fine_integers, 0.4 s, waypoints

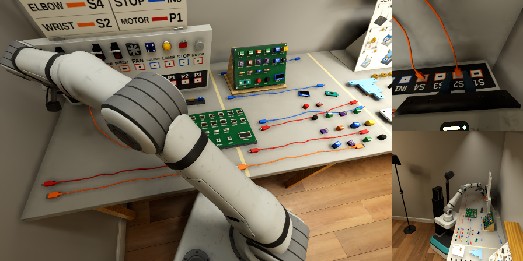R 260 719 83, 41 25 -88, -51 86 0, 25. Base. Head 21 56. Camera -10 175 498, 52 20 -83, 36 -93 0
25975,71923,8307,-7040,25589,1816,2475,0,0,0,3650,9759

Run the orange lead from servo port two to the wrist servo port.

12749,61728,8521,-1582,24890,416,2475,19,1,3,3640,9759
